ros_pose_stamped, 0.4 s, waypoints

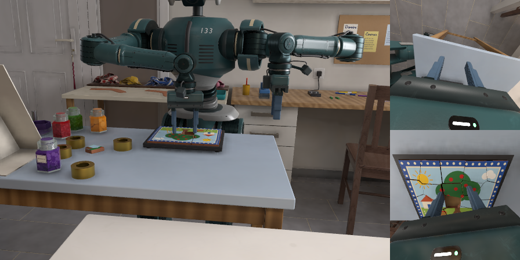R 334 55 48, 0 0 -100, 40 -92 0, 54. L 282 331 112, 0 0 -100, 98 18 0, 50. Base. Camera 1349 394 343, -92 -28 -27, -29 96 2
right_pose: {position: {x: 0.3342, y: 0.0550, z: 0.0482}, orientation: {x: 0.979, y: 0.203, z: -0.002, w: 0.000}}
right_gripper: {position: 0.0544}
left_pose: {position: {x: 0.2821, y: 0.3315, z: 0.1121}, orientation: {x: 0.640, y: 0.768, z: 0.001, w: 0.000}}
left_gripper: {position: 0.0502}
base: {forward: 0.0000, left: 0.0000, turn_left: 0.000}

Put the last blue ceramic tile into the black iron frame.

right_pose: {position: {x: 0.4042, y: -0.0385, z: 0.0669}, orientation: {x: 0.918, y: 0.397, z: 0.000, w: 0.000}}
left_pose: {position: {x: 0.2818, y: 0.3312, z: 0.1122}, orientation: {x: 0.640, y: 0.768, z: 0.001, w: 0.000}}
base: {forward: 0.0001, left: -0.0002, turn_left: 0.000}
